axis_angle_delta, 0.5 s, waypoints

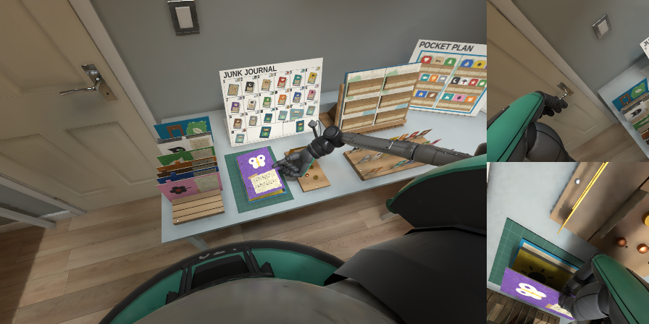R 390 -224 28, 5 99 -15, -11 -15 -98, 0, tips 15 40 124, 16 53 126, 7 45 63, -10 43 56, -22 42 51. L 407 274 507, 0 0 -100, -100 0 0, 96, tips 15 12 123, 21 -106 124, 4 -106 125, -13 -107 122, -28 -104 102. Base. Head -14 54. Camera 84 -18 577, 54 -14 -83, -25 -97 1

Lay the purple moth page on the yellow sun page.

right position: 0.0 0.1 -0.9; rotation: -0.80 0.11 -0.59 0.1; thumb: 0.2 0.8 -0.2; index: 0.2 -0.8 -0.3; middle: 0.0 0.0 0.0; ring: 0.0 0.0 0.0; little: 0.1 0.0 0.0
left position: 0.0 0.0 0.0
base: 0.0 0.0 0.0
